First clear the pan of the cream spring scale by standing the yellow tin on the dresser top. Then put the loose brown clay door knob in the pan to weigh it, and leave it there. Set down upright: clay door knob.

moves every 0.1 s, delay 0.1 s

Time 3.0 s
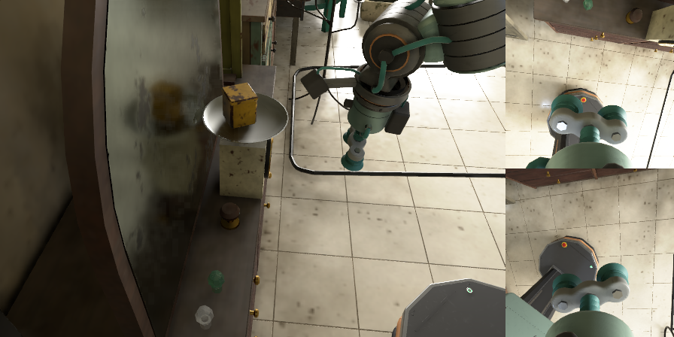C543 R601597483489599488494511599040e684542463 L535600367491599514520488597040e607536385

hold
L497502506501500500500
L493507515502499500500
L489511524506498500500
L486514531512497500500
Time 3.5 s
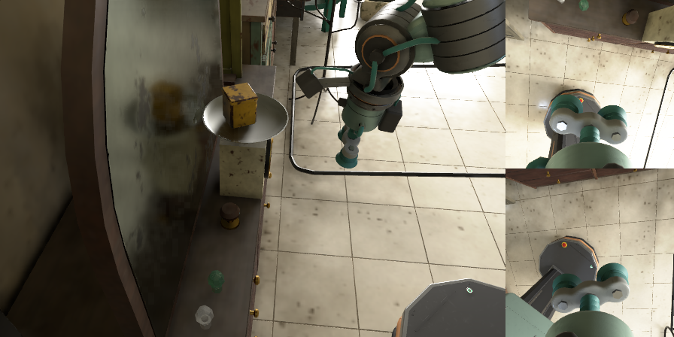C543 R601597483489599488494511599040e684542463 L532602373491598518518484597040e605536385

L485514533517496501500
L485514531518495501500
L486513530518495501500
L486513530518496501500
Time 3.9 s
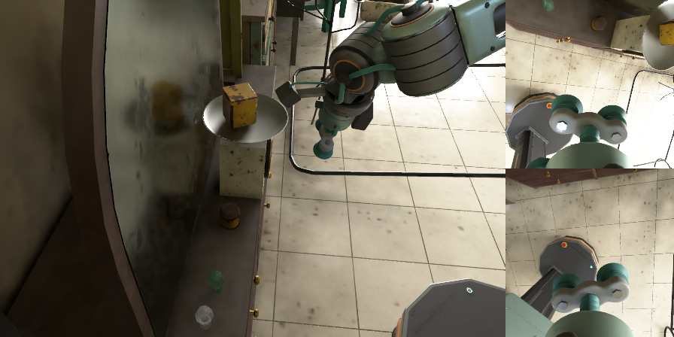C543 R601597483489599488494511599040e684542463 L526609386489591540512461591040e598537380

L486513531518496501500
L486513530519495501500
L486513530519495501500
L486513530518495501500
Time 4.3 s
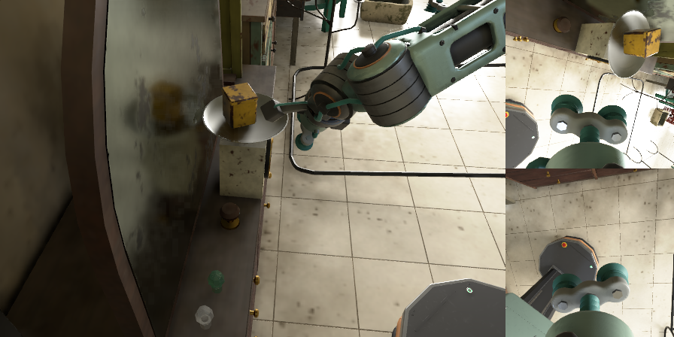C543 R601597483489599488494511599040e684542463 L520614399485577562507439579040e590539375

L486513530518495501500
L486513530518495501500
L486513530518495501500
L486513530519495501500
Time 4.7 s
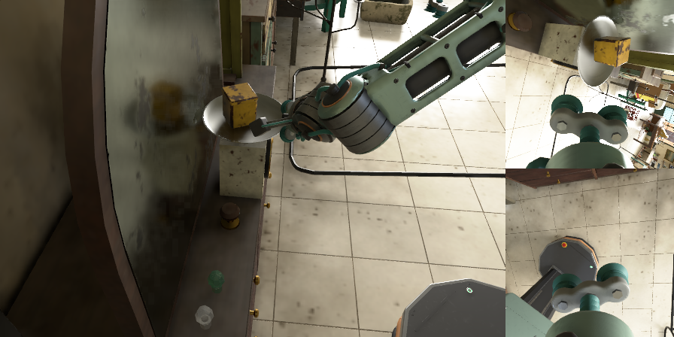C543 R601597483489599488494511599040e684542463 L514620413479559578502421561040e579543373

L486514530519495501500
L486514530518495501500
L486513531518495501500
L486513531518495501500
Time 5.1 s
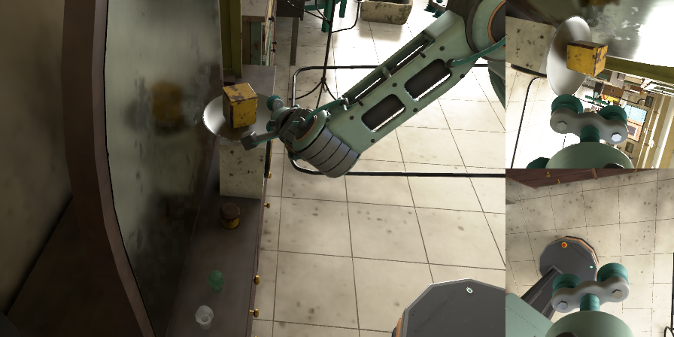C543 R601597483489599488494511599040e684542463 L507626426473537589499407538040e567552371

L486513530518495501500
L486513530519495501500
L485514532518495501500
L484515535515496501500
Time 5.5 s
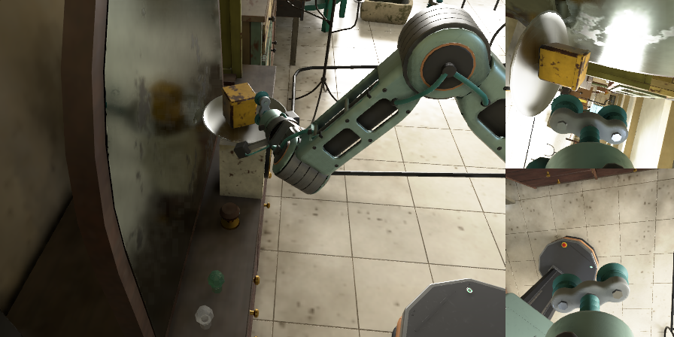C543 R601597483489599488494511599040e684542463 L501632439466512593498401512040e554566372

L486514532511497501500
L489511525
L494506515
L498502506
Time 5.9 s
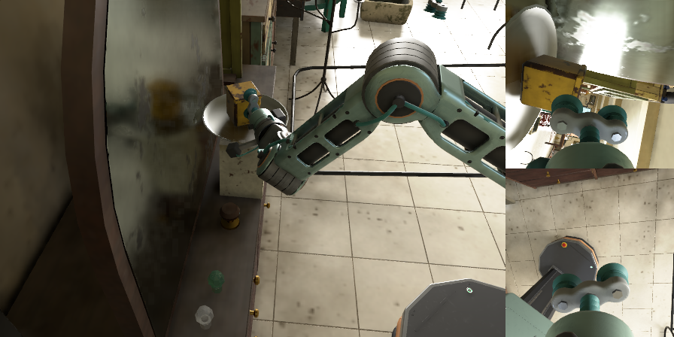C543 R601597483489599488494511599040e684542463 L496637450464503593499400503040e549577377

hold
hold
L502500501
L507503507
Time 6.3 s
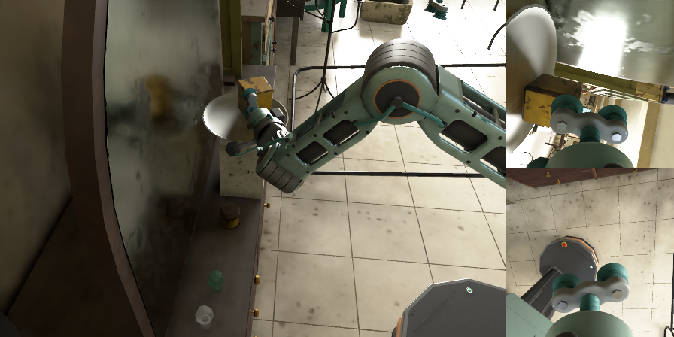C543 R601597483489599488494511599040e684542463 L496637451464503593499400503040e549577378

L513505515500499500460
L517507526
L518508533
L511507531500499500500
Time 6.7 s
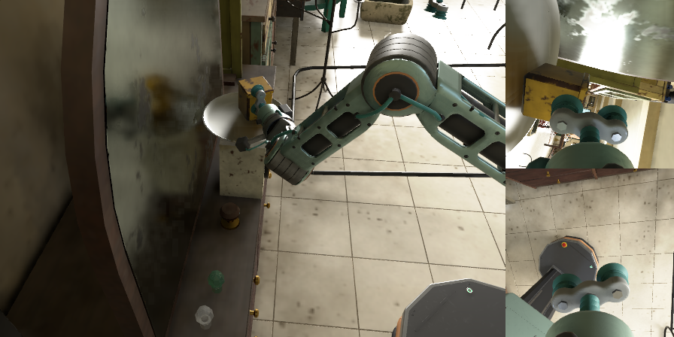C543 R601597483489599488494511599040e684542463 L503640461463503593499400503000e551578385

L502504525
L498502517
L498500510
L498500505
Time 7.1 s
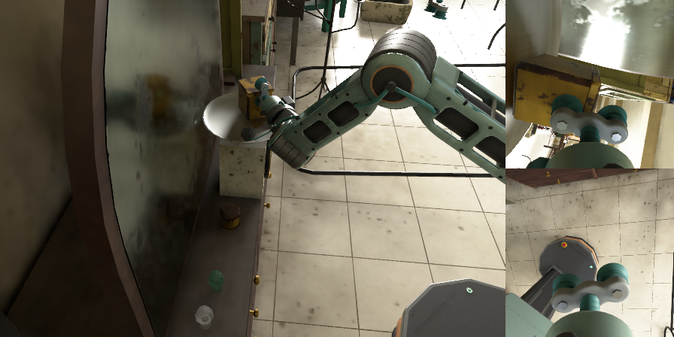C543 R601597483489599488494511599040e684542463 L503641469462504593499400503000e553579390

L499501502
hold
hold
L499492498
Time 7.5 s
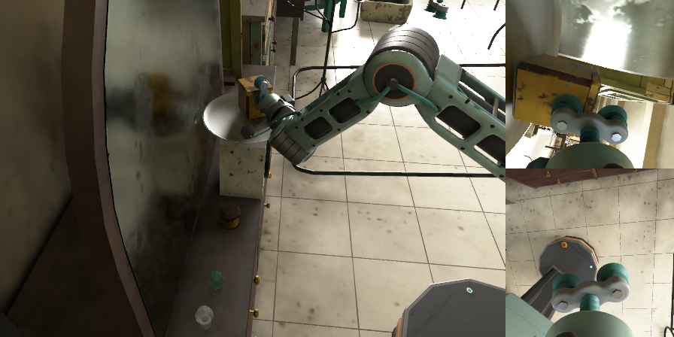C543 R601597483489599488494511599040e684542463 L503641469462505592498400504000e553578390

L498482495
L495475484503499501500
L493475472504496502500
L489480461504492502500
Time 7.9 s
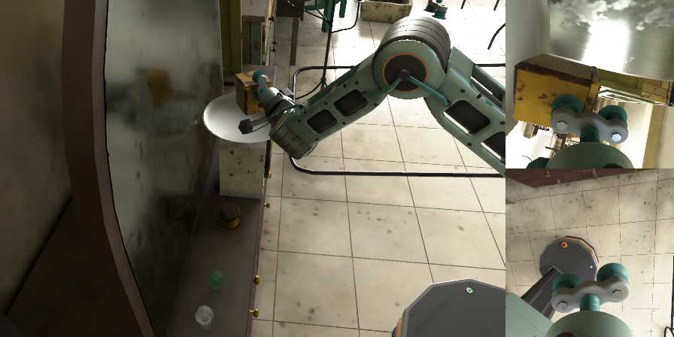C543 R601597483489599488494511599040e684542463 L501632462460505591498400505000e555570385

L486485455503488501500
L486491452503486501500
L487494451503486501500
L487499451503486502500
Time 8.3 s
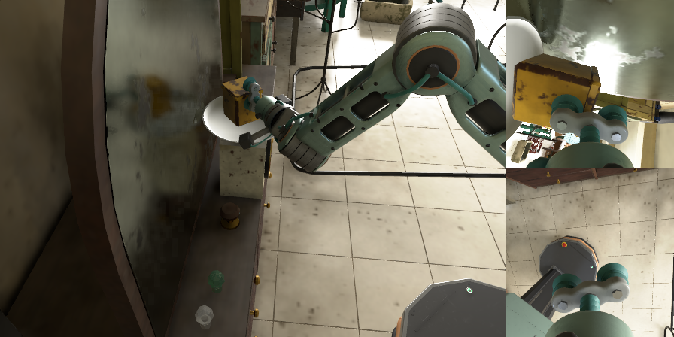C543 R601597483489599488494511599040e684542463 L495628441443505582497400504000e557563374

L486504451503485502500
L487513453502485502500
L490521457502486502500
L493531464502486502500
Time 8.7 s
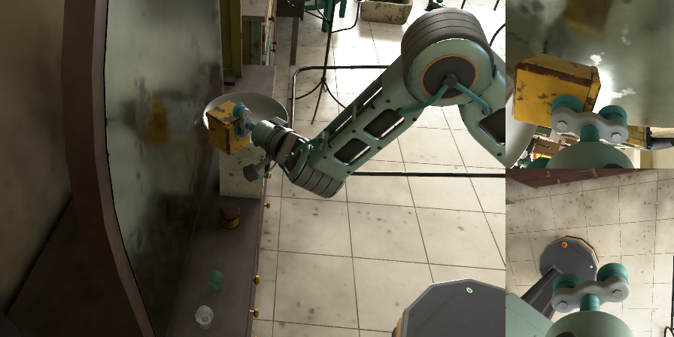C543 R601597483489599488494511599040e684542463 L490633421427505568496400504000e555563366

L495539470502485502500
L496545477502485502500e473542500
L497547481502485502500e474547508
L498548484502486502500e480548528
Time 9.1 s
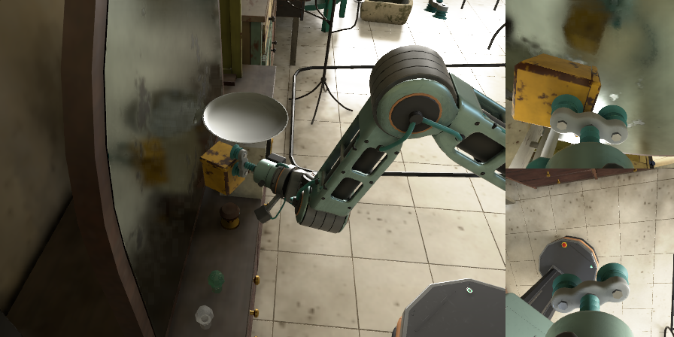C543 R601597483489599488494511599040e684542463 L489652409414506550494400503000e546577365

L498549486502486502500e487545540
L497549489502486503500e489543530
L497549490501487503500e487545512
L497550490501490503500
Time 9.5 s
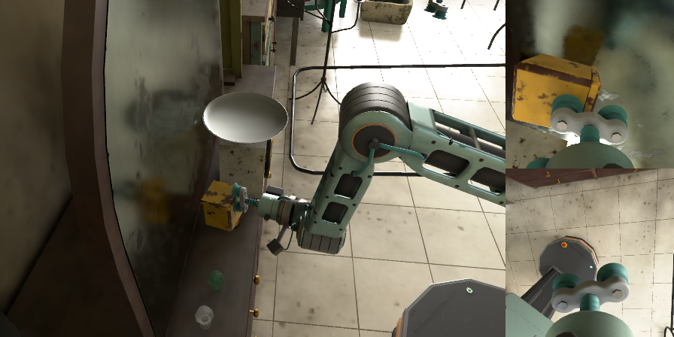C543 R601597483489599488494511599040e684543463 L489673404405506532494400501000e540596371

L498549490501494503500
L499542495
L500531499500499502500
L500519500
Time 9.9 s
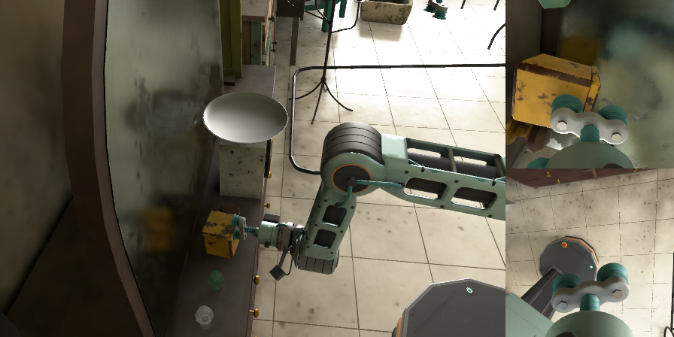C543 R601597483489599488494511599040e684542463 L488691401404506526494400501000e537612373

L500510499
L499504500
hold
hold
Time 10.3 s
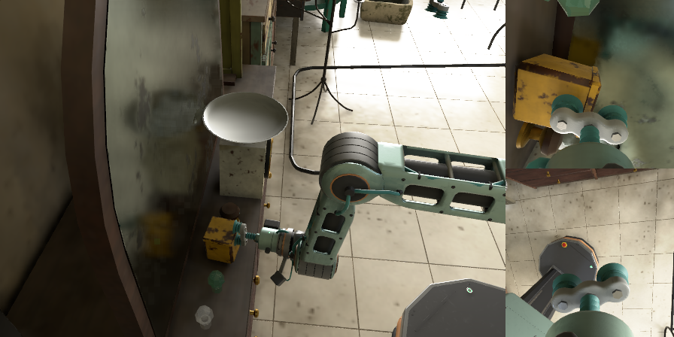C543 R602597483489599488494511599040e684542463 L488694400404506526494400500000e537615373

hold
L499501500499500502530
hold
hold
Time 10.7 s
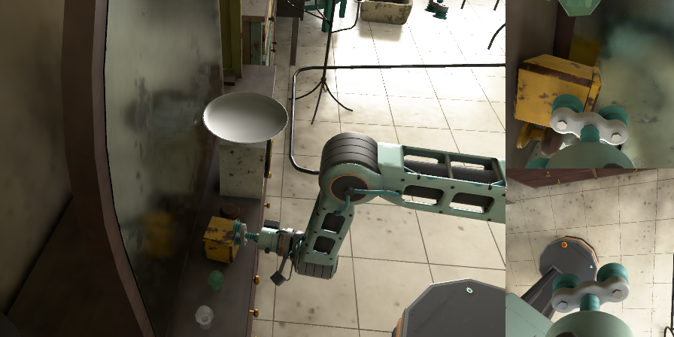C543 R601597483489599488494511599040e684542463 L488694400404506526494400501040e537615373

L499501501
L501499501
L509497500500500500500
L515497499499501498500
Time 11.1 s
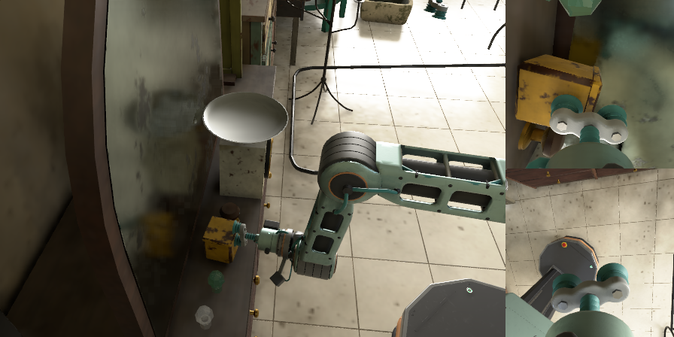C543 R601597483489599488494511599040e684542463 L490694400404505526495400501040e538615376

L514497501498501495500
L510499502497501492500
L507499503496501490500
L506500504496502490500
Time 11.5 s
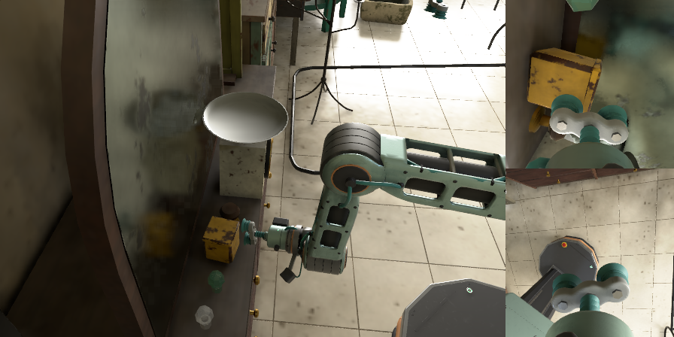C543 R601597483489599488494511599040e684542463 L494693401405517527484401506040e537610369

L506500506496503489500
L506500508496503488500e500498441
L505500508496503488500e501500444
L504500508495503488500e505508450
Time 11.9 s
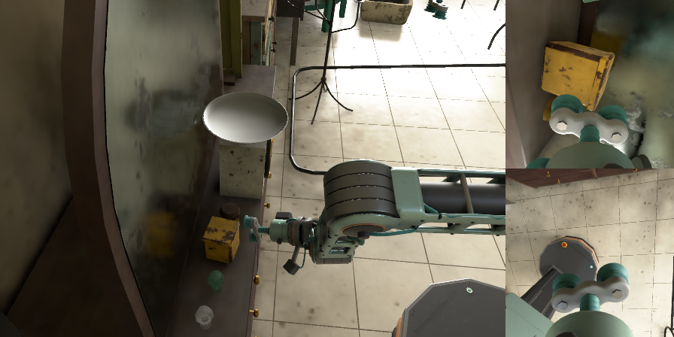C543 R601597483489599488494511599040e684542463 L497694405410533529469406512040e536609346

L503500509495503487500
L502500509495502487500
L501501509495502487500
L500502509495503486500
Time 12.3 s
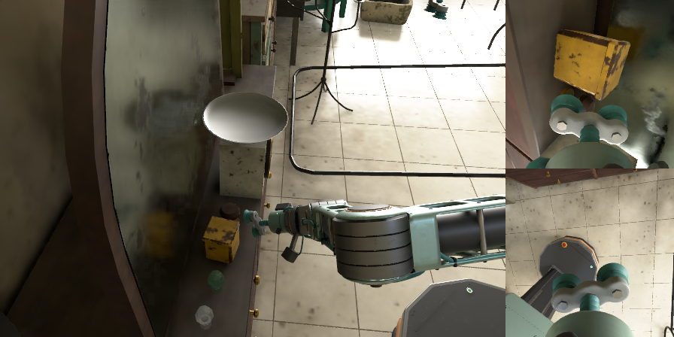C543 R601597483489599488494511599040e684542463 L498694409419551529453414520040e538613334

L500502510494503485500
L499502511493502484500
L498502512493502483500
L497503513493503482500
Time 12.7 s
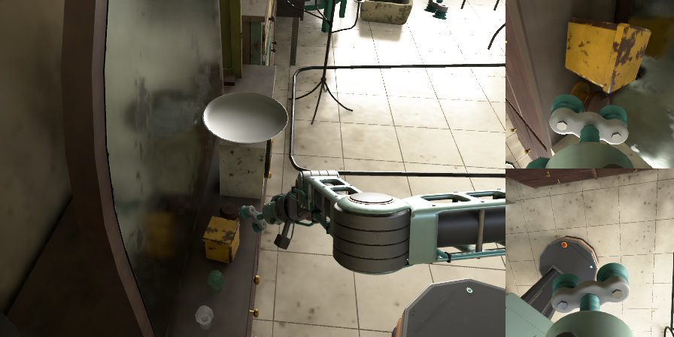C543 R601597483489599488494511599040e684542463 L498695414434571527436429530040e537609340

L496503512493503483500
L496503512494503484500
L496504513496502487500e498499521
L495504514497501492500e499501519
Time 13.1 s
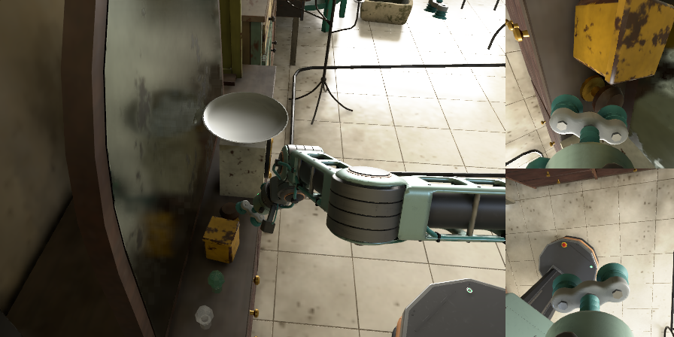C543 R601597483489599488494511599040e684542463 L496697419453586523423448538040e536607348

L497503509
hold
hold
L500499499
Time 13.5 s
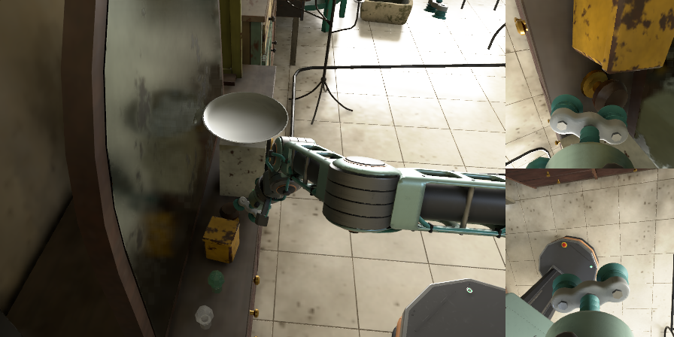C543 R601597483489599488494511599040e684542463 L495697421456587522422451539040e536607352

hold
hold
L500501500500500500460
L499503500
L498504500
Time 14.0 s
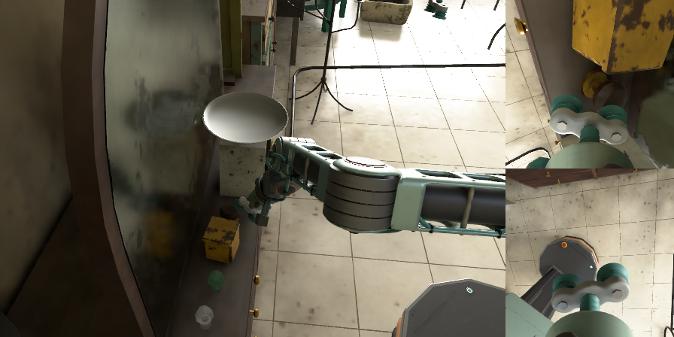C543 R601597483489599488494511599040e684542463 L495698421456587522422451539040e536607352

L498505500
L499505500
L499505500
L499504500
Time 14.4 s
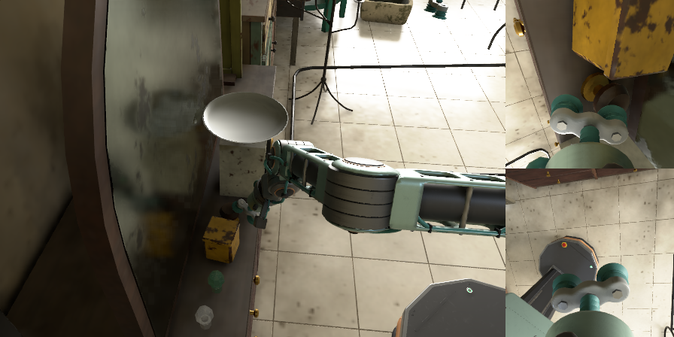C543 R601597483489599488494511599040e684542463 L494700421456587522422451539000e536608353

L498504500
L498504501
L498505501
L498505501
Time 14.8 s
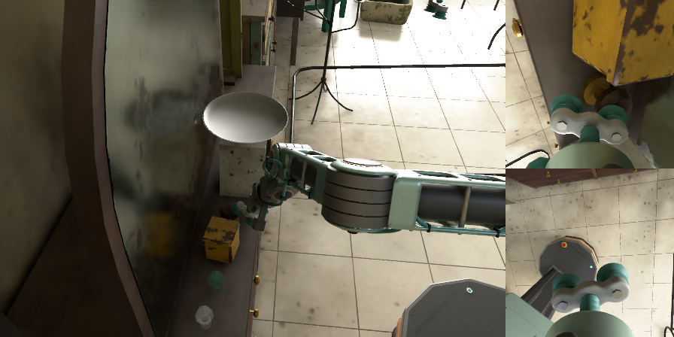C543 R601597483489599488494511599040e684542463 L493702421456587522422451539000e536609354

L498504501
L498504501
L498504501
L498504501
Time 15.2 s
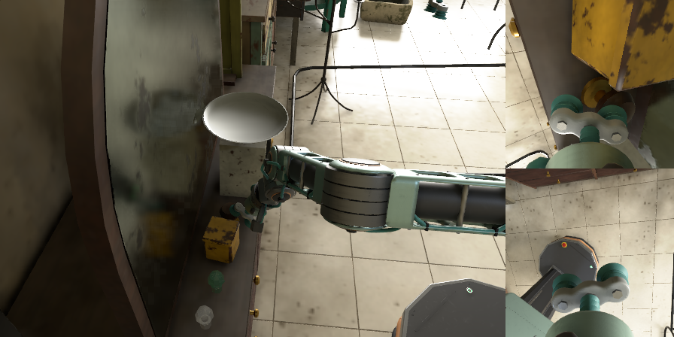C543 R601597483489599488494511599040e684542463 L492704422456587522422451539000e536610355

L500500500500500500500
hold
L500500500499500498500
hold
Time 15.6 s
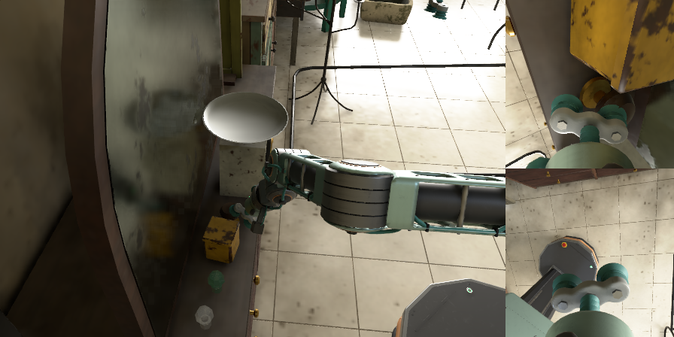C543 R601597483489599488494511599040e684542463 L492704422454586523423448538000e536610354

hold
hold
L501489499499500497500
L501476499
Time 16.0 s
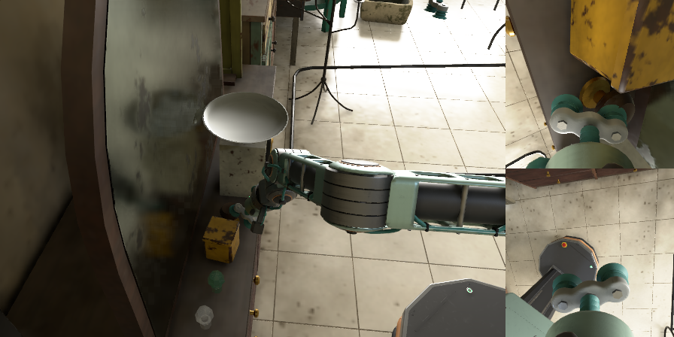C543 R601597483489599488494511599040e684542463 L492704422454586523423449538000e536610354

L501462499
L500453498498501498500
L500449498e505477488
L500448498499502498500e505480488
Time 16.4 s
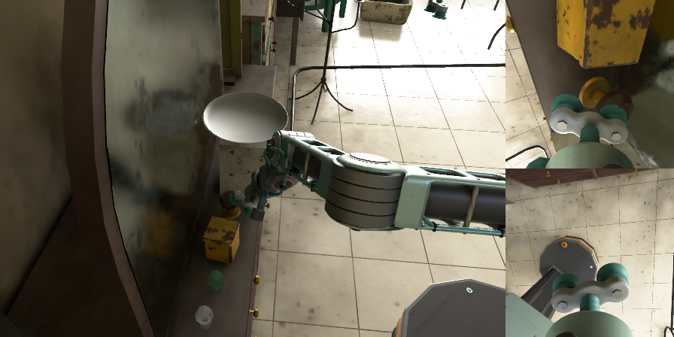C543 R601597483489599488494511599040e684542463 L492687421454586523424449539000e537601348

L500448497e506479489
L499447498499502498500e506479492
L500447500
L501448502499502498500
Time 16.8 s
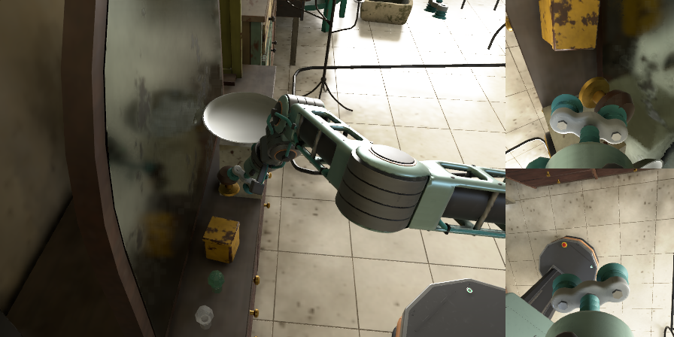C543 R601597483489599488494511599040e684542463 L492664420454585525425448541000e540592343

L502450508
L503453515498502498500
L505462525498502498500
L507471533499502499500
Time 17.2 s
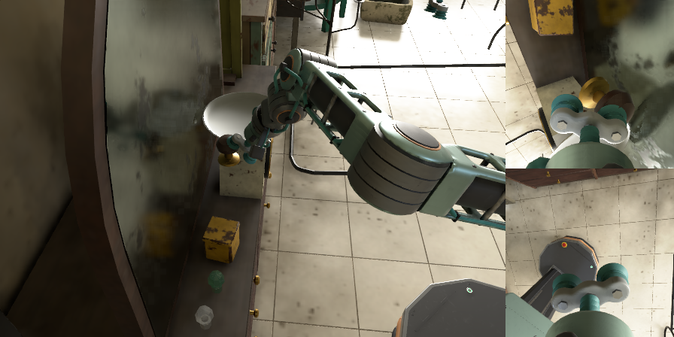C543 R601597483489599488494511599040e684542463 L493644425455585526426448543000e543582348

L508482541e505488540
L509491547499502498500e505493547
L510501550e506497549
L511508550499502498500
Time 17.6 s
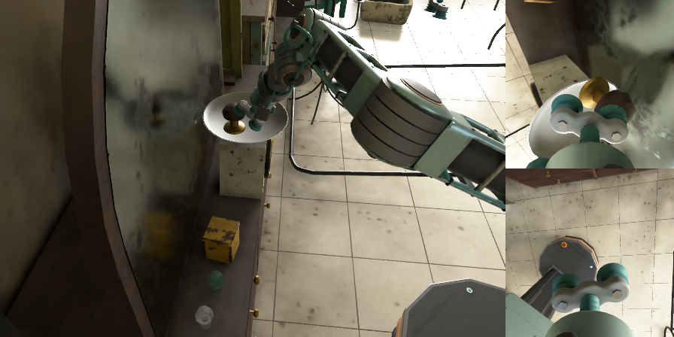C543 R601597483489599488494511599040e684542463 L496637443455585527428448545000e545579366

L510515545
L508520537
L505523524
L503522512
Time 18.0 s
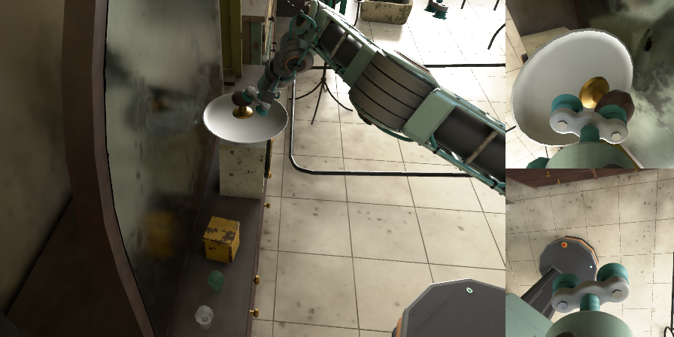C543 R601597483489599488494511599040e684542463 L500644462456585528428448546000e548582382

L501516503
L500509499
L500504498
hold
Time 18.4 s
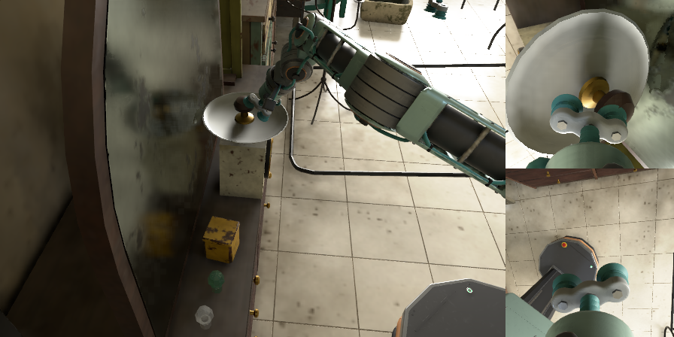C543 R601597483489599488494511599040e684542463 L500651463455585528428447545000e547584383

hold
L500500500499501499530
hold
L501500500499500498500
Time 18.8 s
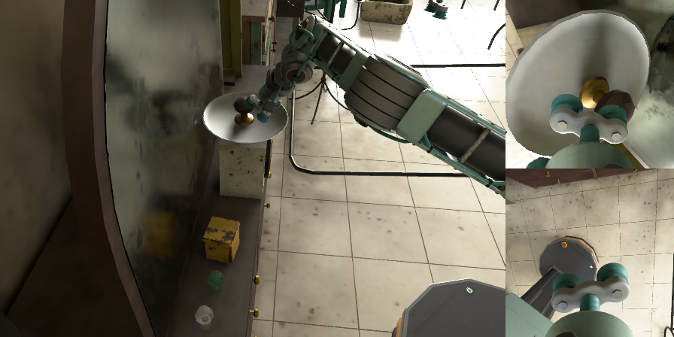C543 R601597483489599488494511599040e684542463 L500651463455584529429446546000e547585382

hold
hold
hold
L503494497
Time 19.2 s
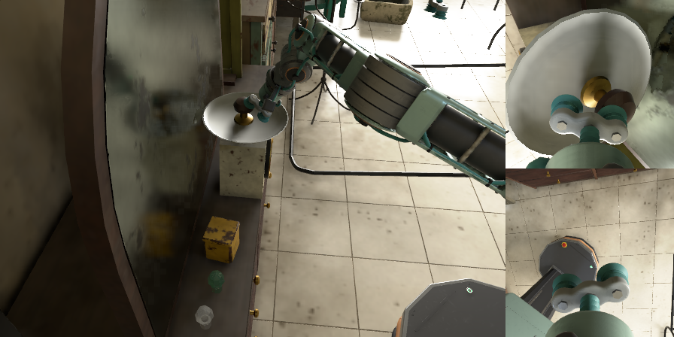C543 R601597483489599488494511599040e684542463 L500651463456585528428448546040e547584383

L508484494
L517475488e501487484
L526469481
L531470475
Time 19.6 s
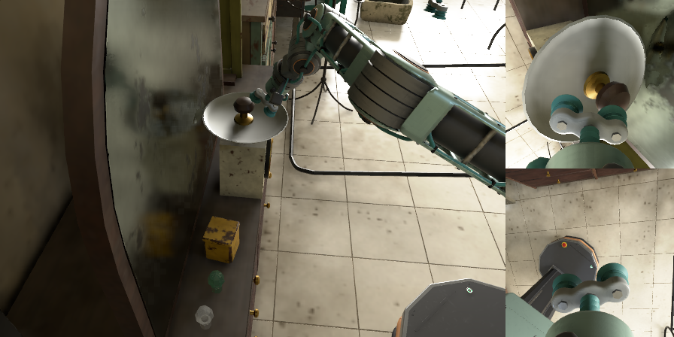C543 R601597483489599488494511599040e684542463 L507641458456585528428448546040e547579376

L535474473
L531480476e506480475
L523486481e509480482
L514492488e508485490
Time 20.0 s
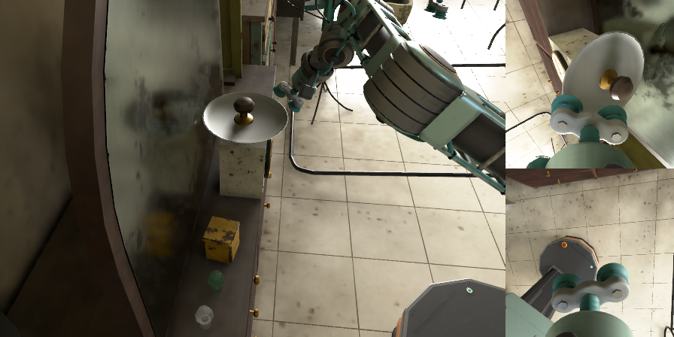C543 R601597483489599488494511599040e684542463 L520632448456585528428447546040e550570365

L506497495
hold
L500501500
hold
